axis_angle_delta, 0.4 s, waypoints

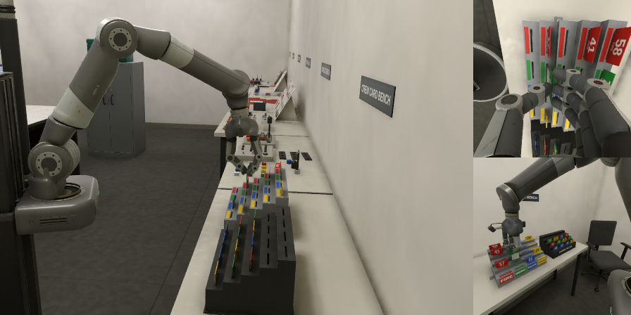R 653 49 164, 16 -5 -99, 93 -33 16, 0, tips 0 -12 175, 30 9 177, 0 9 178, -30 9 177. Base. Camera 248 -1273 567, 26 93 -26, 97 -26 2

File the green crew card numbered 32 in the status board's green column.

position: 0.0 -0.1 -1.3; rotation: 0.30 0.67 0.67 0.2; thumb: 0.0 0.9 -0.4; index: 0.0 -0.4 -0.1; middle: 0.0 -0.5 -0.2; ring: 0.0 -0.3 -0.1
base: 0.0 0.0 0.0
